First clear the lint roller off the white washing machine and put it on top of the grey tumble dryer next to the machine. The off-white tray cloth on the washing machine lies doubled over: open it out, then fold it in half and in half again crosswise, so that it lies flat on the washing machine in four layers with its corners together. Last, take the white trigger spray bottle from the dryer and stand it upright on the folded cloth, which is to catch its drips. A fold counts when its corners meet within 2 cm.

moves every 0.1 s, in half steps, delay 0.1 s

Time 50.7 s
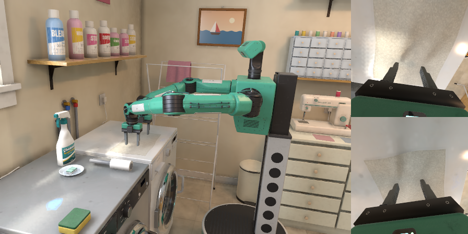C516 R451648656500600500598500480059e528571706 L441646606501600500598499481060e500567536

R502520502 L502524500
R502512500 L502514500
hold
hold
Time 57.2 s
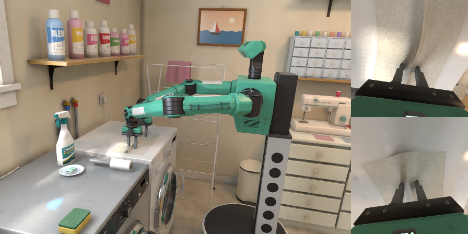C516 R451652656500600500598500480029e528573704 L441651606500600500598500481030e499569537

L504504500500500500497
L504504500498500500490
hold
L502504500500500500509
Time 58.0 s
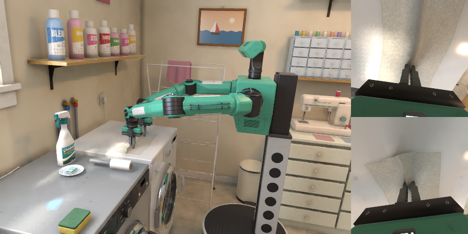C516 R451652656500600500598500480009e528573704 L441651606499600500598501481006e499570537

R502502502500500502495 L504502500498500498495
R502502502500500502495
L504500502500500500500
hold
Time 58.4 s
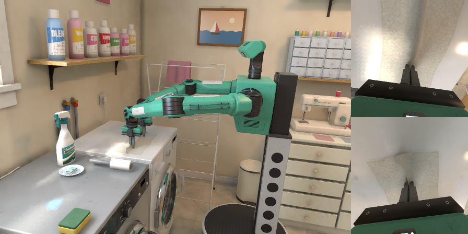C516 R451652656499600500598501480002e528573705 L441651606500600499598500481002e499570537

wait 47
R502500502
R502498502 L502498500
L502496500
R502496502 L502494502
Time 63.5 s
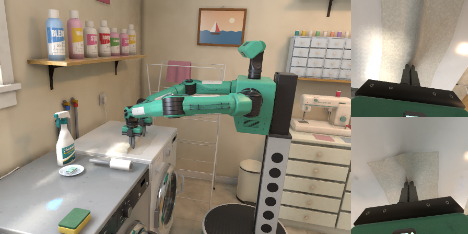C516 R451652656499600500598501480002e528573705 L441651606500600500598500481002e499569537

hold
R504496502
hold
hold
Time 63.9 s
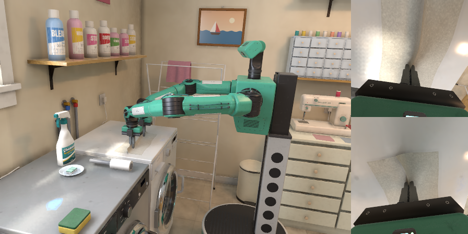C516 R451651656499600500598501480002e528573705 L441650606500600500598500481002e499569537

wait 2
R502478502 L502478500
R502460502 L502460500e500480502
R502448502 L502450502e499472506
R500448502 L500448502
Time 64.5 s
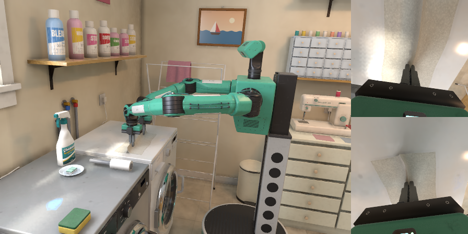C516 R450647656499600500598501480002e528570706 L440646606500600500598500481002e500567536

R496448502 L496446502500500502500
R494448503500500504500 L492446503500500504500
R490448503501500508500 L490450503501500508500
R489448505501500512500 L489450505501500512500
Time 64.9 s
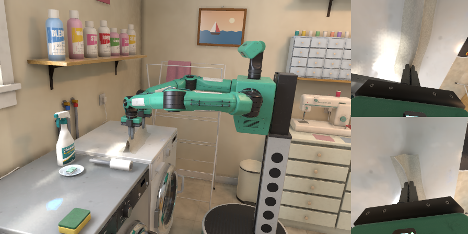C516 R449636656498600500598502480002e528564707 L439635606499600500598501481002e500561536

R489454505503500512500 L489454505501500512500
R490464505503500510500 L489462505501500510500
R494480503 L492478503
hold
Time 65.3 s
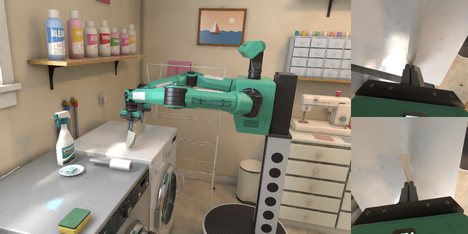C516 R446627657490599502598510481002e529558708 L436626607490600501598510481002e501557534

hold
hold
hold
hold
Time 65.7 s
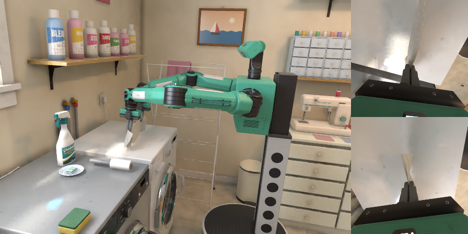C516 R446626657490599502598510481002e529558708 L436625607490599501598510481002e501557534

hold
hold
hold
hold
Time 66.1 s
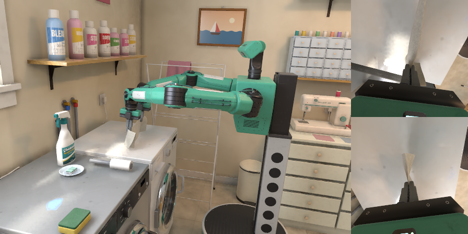C516 R446626657490599502598510481002e529558708 L436625607490599501598510481002e501557534

hold
hold
hold
hold
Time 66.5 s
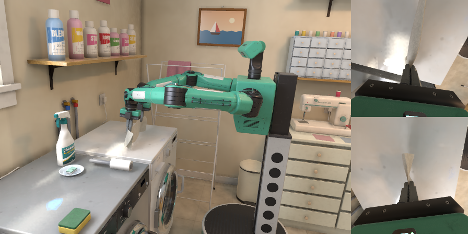C516 R446626657490599502598510481002e529558708 L436625607490599501598510481002e501557534

hold
hold
hold
hold
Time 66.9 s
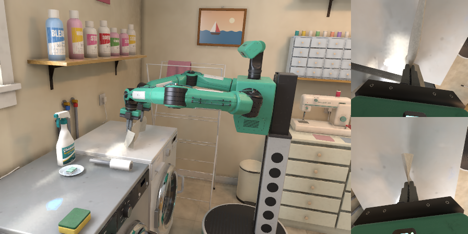C516 R446626657490599502598510481002e529558708 L436625607490599501598510481002e501557534

hold
hold
hold
hold
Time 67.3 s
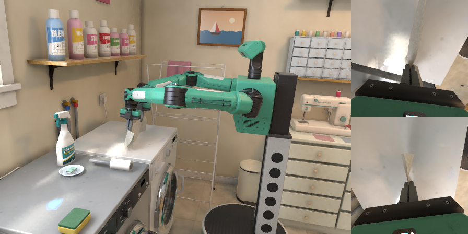C516 R446626657490599502598510481002e529558708 L436625607490599501598510481002e501557534

hold
hold
R506500501502500516500 L508502499504500516500e506494483
R512504501505500530500 L512506499505500530500
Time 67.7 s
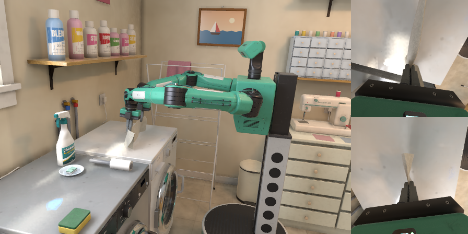C516 R446626657490599502598510481002e529558708 L436625607490599501598510481002e501557534

R516506500508500533500e514470533 L516504498506500534500
R516506498506500534500 L516506498508500533500
R518514498505500530500 L520514498507500529500
R526520495505500524500 L526520497505500524500
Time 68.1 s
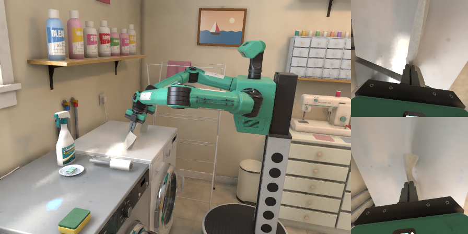C516 R448628657466594507592534482002e532551716 L438627606466594506592534482002e505556524

R532526497502500520500 L530526497502500520500
R538532494502498516500e501538524 L536528496502500516500
R537534492503498512500e501624548 L536528496504500514500
R532530497503500512500e508660551 L532528497504500514500e503510494
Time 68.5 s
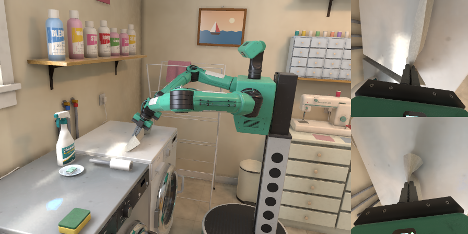C516 R455634655452587509586549483002e534552720 L444633605452587509586548483002e508558518

R532530500502502516500e516650536 L534532496502500514500e505520487
R536530498502502516500e523630524 L538530494502500516500
R536528494504500514500e523614510 L537528492504500514500
R534528494504500514500e522594502 L536524494503500512500
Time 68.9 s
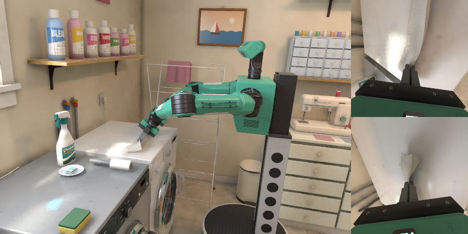C516 R462641654443582510580558484002e537584730 L451640604443581511580558484002e510563514

R534526496503500512500e522578500 L534524496501500510500
R532522497503500510500e522564502 L532522497501500508500
R532520497501500508500e522558500 L530518497501500508500
R528518497501500506500e520550498 L530516495501500506500
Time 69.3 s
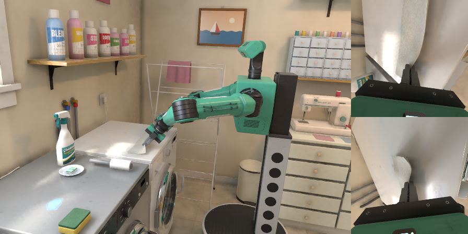C516 R469646653437576512575565485002e542601731 L458646602437577512575564486002e511568511

R520512498500500504500e514534496 L520510498500500504500
R510504499e504512498 L510504499
hold
hold
